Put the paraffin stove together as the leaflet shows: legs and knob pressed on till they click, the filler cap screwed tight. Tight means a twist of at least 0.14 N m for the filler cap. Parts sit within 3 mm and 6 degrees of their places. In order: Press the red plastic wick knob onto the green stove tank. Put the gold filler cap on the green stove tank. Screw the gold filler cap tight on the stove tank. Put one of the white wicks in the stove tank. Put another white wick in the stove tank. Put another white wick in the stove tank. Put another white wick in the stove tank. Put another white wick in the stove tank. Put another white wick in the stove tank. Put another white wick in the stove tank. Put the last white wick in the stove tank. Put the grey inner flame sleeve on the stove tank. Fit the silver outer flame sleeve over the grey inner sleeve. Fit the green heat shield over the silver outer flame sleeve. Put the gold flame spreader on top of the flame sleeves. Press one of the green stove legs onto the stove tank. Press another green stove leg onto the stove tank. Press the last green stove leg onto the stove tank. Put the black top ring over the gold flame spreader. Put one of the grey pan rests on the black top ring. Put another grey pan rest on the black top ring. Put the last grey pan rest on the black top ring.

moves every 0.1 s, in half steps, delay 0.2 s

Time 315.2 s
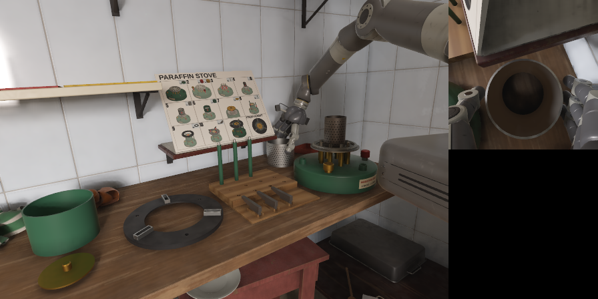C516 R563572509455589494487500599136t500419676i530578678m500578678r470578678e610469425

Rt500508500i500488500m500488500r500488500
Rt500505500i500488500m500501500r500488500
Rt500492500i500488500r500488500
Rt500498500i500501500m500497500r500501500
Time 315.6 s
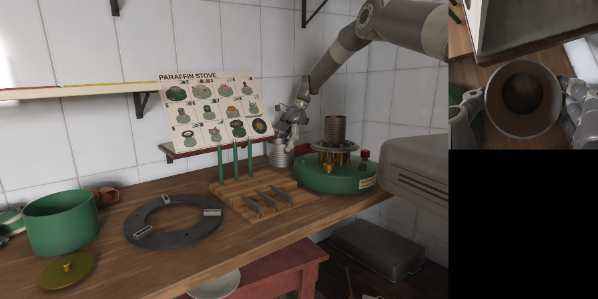C516 R563572509456589494487500599114t500430676i530564678m500567678r470564678e610469425

Rt500508502i500500501m500492501r500500501
Rt500520502i500500501m500488501r500499500
Ri500493500m500490501r500493500
Rt500519500i500488499m500484500r500487499
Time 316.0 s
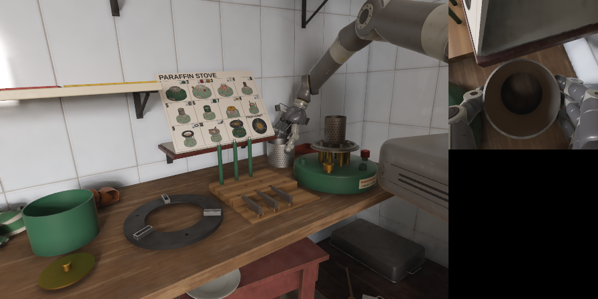C516 R563572509456589494487500599114t500428676i530561679m500566678r470561678e610469425

Ri500487499m500483500
Rr500487500
R500498500i500490500m500485500r500489500
R500494500
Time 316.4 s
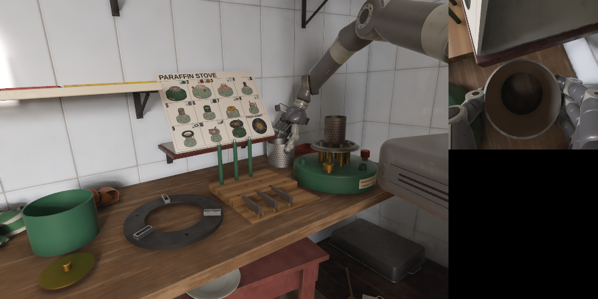C516 R563572509456589494487500599112t500430676i530559678m500565678r470560678e610469425

R502490499
R508488499
R515488499
R523490498
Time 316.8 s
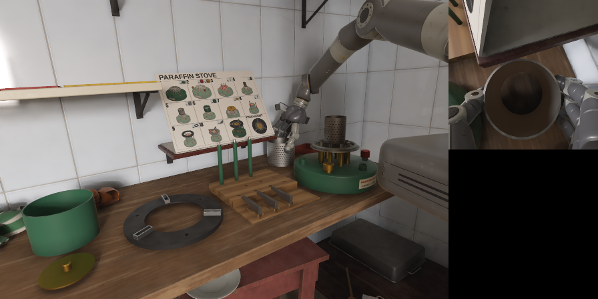C516 R564571509456589494487500599112t500429676i530559678m500564678r470559678e611468424

R528488496
R528482494
R524470491
R521456488
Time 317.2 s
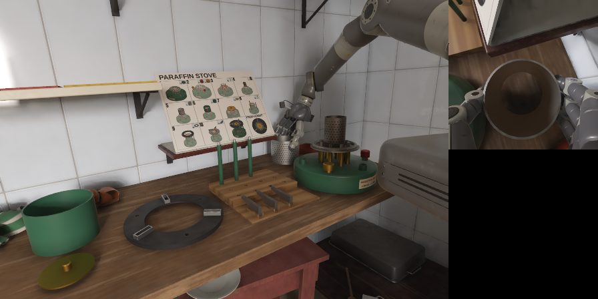C516 R569568508455589495487500599112t500430676i530559678m500564678r470559678e614466423

R519440487
R515430484
R514430480
R517432477
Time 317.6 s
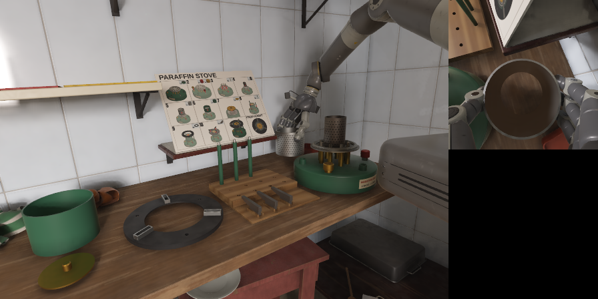C516 R573556505455589495487499599112t500430676i530559678m500564678r470559678e616456419

R519434470
R521436465
R520438461
R520438461
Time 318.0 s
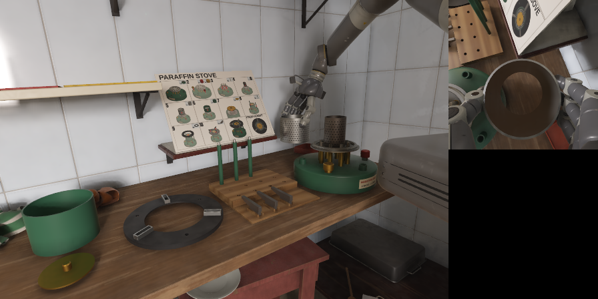C516 R577542499456589495487499599112t500430676i530559678m500564678r470559678e618445411

R516438462
R515436465
R513434467
R513436472498498501500
